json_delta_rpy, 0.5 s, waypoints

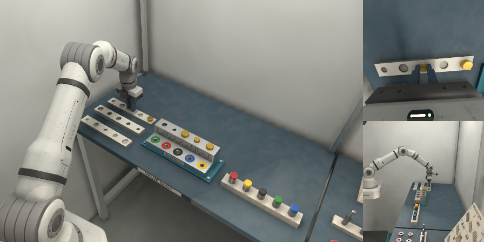R 708 171 28, 1 0 -100, -16 -99 0, 17. Base. Camera -104 -415 850, 68 28 -67, 42 -90 5

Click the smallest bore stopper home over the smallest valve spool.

{"arm": {"position": {"x": -9.6, "y": -30.0, "z": 62.3}, "grip": 0.00}, "base": {"forward": 0.1, "left": 0.0, "turn_left": 0.0}}
